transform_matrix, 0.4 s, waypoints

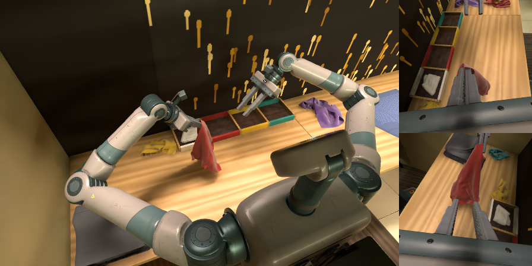R 558 -142 374, -6 68 -73, 99 15 6, 32. L 557 64 370, 17 -67 -72, -97 -23 -1, 2. Base. Camera -118 326 1097, 63 -25 -73, -37 -93 -1
right matrix: -0.147 0.987 -0.061 0.558 0.716 0.149 0.682 -0.142 0.682 0.057 -0.729 0.374; gripper: 0.032
left matrix: 0.162 -0.972 0.168 0.557 -0.700 -0.234 -0.675 0.064 0.695 -0.008 -0.718 0.370; gripper: 0.002
base: 0.000 0.000 0.000

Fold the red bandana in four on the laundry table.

right matrix: -0.074 0.996 -0.046 0.555 0.473 0.076 0.878 -0.136 0.878 0.043 -0.477 0.316
left matrix: 0.105 -0.991 0.080 0.557 -0.904 -0.129 -0.408 0.076 0.414 -0.030 -0.910 0.396; gripper: 0.000
base: 0.000 0.001 0.000
